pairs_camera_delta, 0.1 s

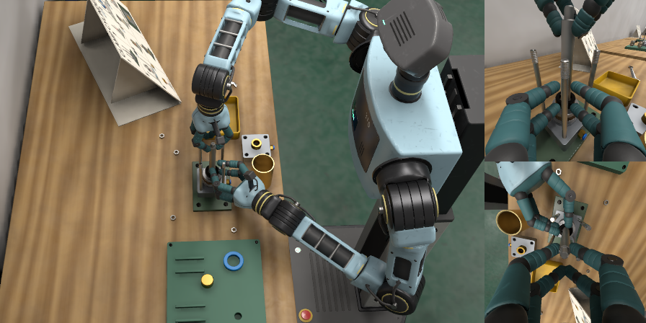R -76 -50 1525, -4 54 84, -95 23 -19, 9, tips 18 -13 130, 19 12 130, -19 5 130, -19 -5 130. L -59 28 1583, -74 -48 47, 66 -61 43, 13, tips 18 15 131, 19 -15 131, -19 -15 131, -19 15 131. Base. Camera 1447, 5 -54 -84

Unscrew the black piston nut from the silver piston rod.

R: position x=-10 y=+3 z=-5 rotation rx=+1.3 ry=-16.0 rz=-24.2 grip=-9 thumb thumb_x=+0 thumb_y=+24 thumb_z=-13 index index_x=+1 index_y=-38 index_z=-30 middle middle_x=+0 middle_y=-35 middle_z=-28 ring ring_x=+0 ring_y=+35 ring_z=-29 | L: position x=-3 y=-3 z=+1 grip=+1 thumb thumb_x=+0 thumb_y=+0 thumb_z=+0 index index_x=+0 index_y=+0 index_z=+0 middle middle_x=+0 middle_y=+0 middle_z=+0 ring ring_x=+0 ring_y=+0 ring_z=+0 | base forward=+0 left=+0 turn_left=+0.0
